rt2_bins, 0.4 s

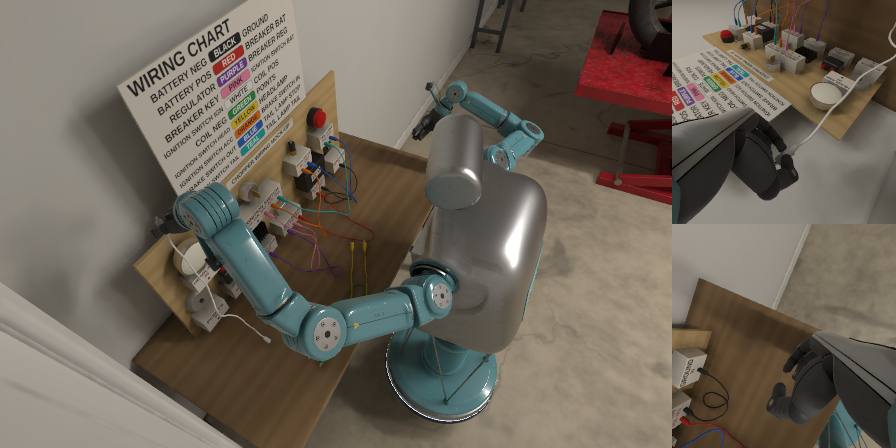R 392 -457 966, 44 80 -41, 9 -49 -87, 10, tips 17 29 107, 18 65 108, 7 43 74. L 575 460 1359, 77 50 -40, -34 85 40, 0, tips 18 -35 106, 19 -56 107, 6 -45 63. Base. Camera 15 678 1927, 35 -52 -78, -87 -49 -6

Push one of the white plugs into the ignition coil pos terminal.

0 128 128 128 128 128 128 228 128 128 128 128 128 128 128 128 128 104 127 125 127 126 113 255 128 128 128 128 128 128 128 128 128 128 128 128
